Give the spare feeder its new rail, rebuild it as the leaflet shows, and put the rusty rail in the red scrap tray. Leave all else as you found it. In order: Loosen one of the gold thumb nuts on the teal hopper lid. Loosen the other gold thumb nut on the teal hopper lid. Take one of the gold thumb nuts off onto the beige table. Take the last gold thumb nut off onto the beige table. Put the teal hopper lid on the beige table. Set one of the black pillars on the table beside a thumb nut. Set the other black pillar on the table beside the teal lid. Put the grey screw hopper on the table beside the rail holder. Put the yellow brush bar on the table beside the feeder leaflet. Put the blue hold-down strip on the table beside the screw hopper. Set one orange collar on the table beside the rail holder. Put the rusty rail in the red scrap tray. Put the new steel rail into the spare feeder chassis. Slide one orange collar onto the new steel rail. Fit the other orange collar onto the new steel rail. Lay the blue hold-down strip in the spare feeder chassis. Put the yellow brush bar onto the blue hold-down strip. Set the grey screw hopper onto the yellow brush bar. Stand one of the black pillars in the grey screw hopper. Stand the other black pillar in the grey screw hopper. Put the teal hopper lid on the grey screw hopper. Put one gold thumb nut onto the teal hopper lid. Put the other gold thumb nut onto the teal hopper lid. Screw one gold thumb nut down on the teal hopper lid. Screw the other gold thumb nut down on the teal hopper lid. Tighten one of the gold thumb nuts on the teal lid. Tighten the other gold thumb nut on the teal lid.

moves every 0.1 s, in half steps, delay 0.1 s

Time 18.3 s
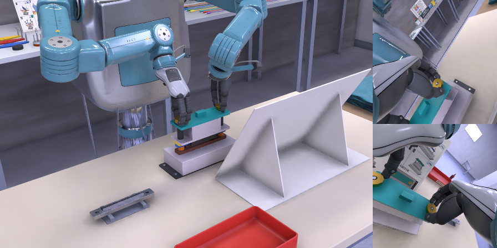C527 R493639541500600500538500407028t515522625i523565625m507565625e424588521 L522639561500600500520500402026t515474625i524434626m506433626e547576599

R500500500500492500500i500496500m500496500 L500502500500492500500t502475492i498512496m500509495
R500500500500454500500t501503500i501500500m499500500 L500500500500454500500t502477493
R500500502500412500500t501514497i499496498m500496498e418470480 L498500500500412500500e544508534
R499500502500390500500t502526492i498490496m499491495 L498500500500392500500t503477492i498512496m499510496
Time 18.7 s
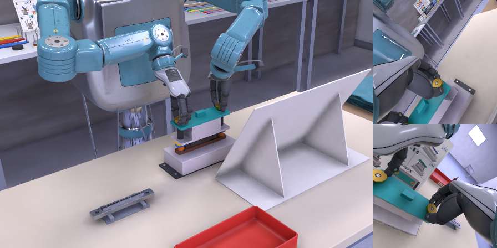C527 R494639541500600500558500419026t515522625i524563625m506563625e416585519 L522639561500600500542500409022t514472624i524436625m507433625e551577602

R498498500500388500500t502532489i498485495m500486494 L498500499500388500500t504479493i498511497e568504563
R500498500502394500500t501529490i498485495m499486494 L498500499500394500500
R500498500502400500500i498484494e470438495 L498500499500402500500m500509497
R500498500502410500500t500529490e495426495 L498500499499412502500t503478492i498512496
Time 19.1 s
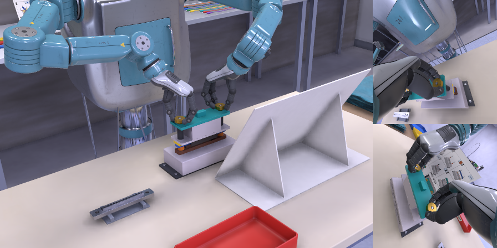C527 R493639541499600500599501485021t517526624i524562625m506562625e403576518 L522639561501600500594499466022t516472624i524435625m506434624e565578617

R500498498502424500500m500486494e514444498 L500500498499424502500m500509497
R499498496500432500500 L499500496500430500500e531484550
R499498496500430500500 L499500496500430500500t502476492i498513496m500510496
R499498496500424500500 L499500496500424500500t502474491i498514496m500511496e524466547
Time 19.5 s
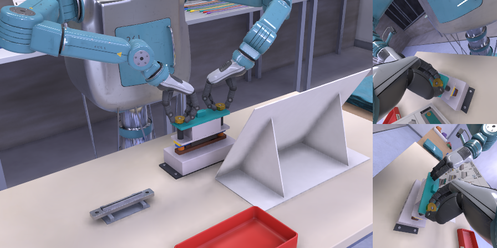C527 R493639541499600499592501540021t516526624i524562625m506562625e406570517 L522639561501600500597499522022t516472624i524436625m506434624e572575628

R499498496502418500500 L501500496500418500500t502471489i497515495m500512495e515446533
R499498496502422500500 L501500496500422500500t503470489i497515495
R501498496502432500500 L501500496498432500500
R501498496500440500500 L501500498498440500500e500464508
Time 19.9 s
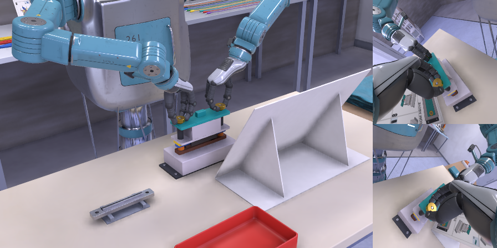C527 R493639541500600500556500583021t516527624i525563625m506563625e414577518 L522639561500600500570499571021t516472624i524436625m507435624e574563633

R501498498498442500500 L501502496500442500500e504496509
R501498498498436500500 L501502496502436500500
R501498496500428500500t499528489 L503502495500428500500
R501498496500422500500e573498521 L503502495500422498500
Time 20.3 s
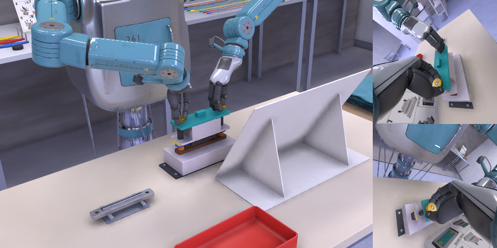C527 R493639542500600500513500599021t516527624i525563625m506563625e426579521 L522639561500600501532499595021t516472624i524436625m507435624e575566634

R501498496498410500500 L505500495500410498500
R501498496498396500500e586490536 L505500495500396500500
R501498498499388502500 L505500497498386499500
R501498498497390503500 L505500497500388498500e448528416
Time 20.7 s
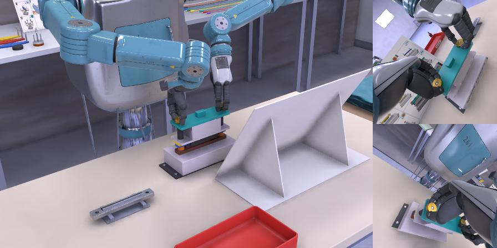C527 R493639541501600501446500584021t514527624i525563625m506563625e443578527 L522639561499600500464499593021t516472624i524436625m507435624e570573624

R503498497498424500500 L505500497500424498500
R503498497498468500500 L506500499501468498500
L506500499501492498500
hold
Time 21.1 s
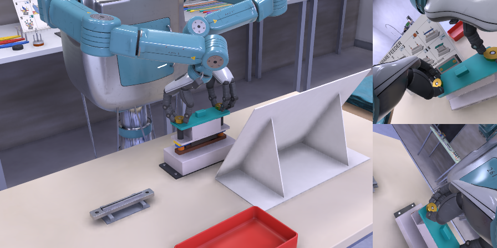C527 R493639541500600501415500553021t514527624i524562625m506563625e448577531 L522639561499600500427500569021t515472624i524437625m507435624e565576616

R502498500t502527490m500484492
hold
hold
Rt502524492i497487495m499486494 Lt503473490i498512496m499510496
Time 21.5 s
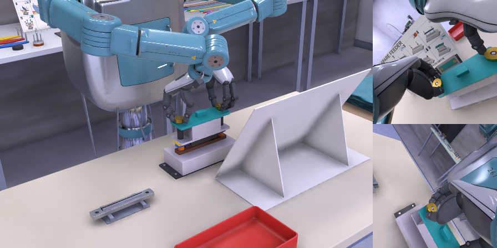C527 R493639541500600500415500553021t514527624i525562625m507563625e448577531 L522639561500600500427500569021t515472624i524437625m507435624e565576616

Rt501510498i499494499m499494498 Lt501489497i499505498m500504498
Rt500499500i500501500m499500500 Lt500501500i500499500m500499500
Rt500499500i500501500m500501500 Lt500501500
Rt500499500i500502500m500501500 Lt500501500i500498500m500498500
R502500500500508500500t500498500i500502500m500502500 L502502500502506500500t500501500i500497500m500497500
